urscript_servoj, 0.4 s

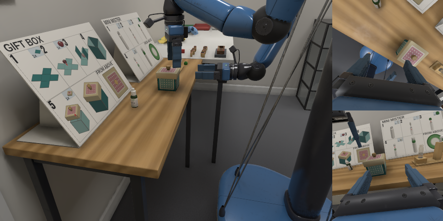R joints -60 -23 78 73 63 128, 371 -95 59, 100 2 -4, 2 -100 0, 94. L joints -25 10 103 0 -112 -133, 449 46 140, 0 0 -100, 38 -92 0, 94. Torso joints 765. Base. Camera 276 847 354, 22 -86 -45, -97 -24 -2
servoj([-1.0430, -0.3962, 1.3627, 1.2743, 1.1001, 2.2345]) # right
rq_move(1) # right
servoj([-0.4309, 0.1669, 1.7914, 0.0014, -1.9530, -2.3190]) # left
rq_move(0) # left
set_torso([0.765])
set_base([0.000, 0.000, 0.0000])

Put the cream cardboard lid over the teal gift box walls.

servoj([-1.0385, -0.4400, 1.4047, 1.2687, 1.0988, 2.2387]) # right
servoj([-0.3399, 0.0648, 1.9191, -0.0013, -1.9860, -2.3740]) # left
set_base([0.000, 0.000, -0.0001])
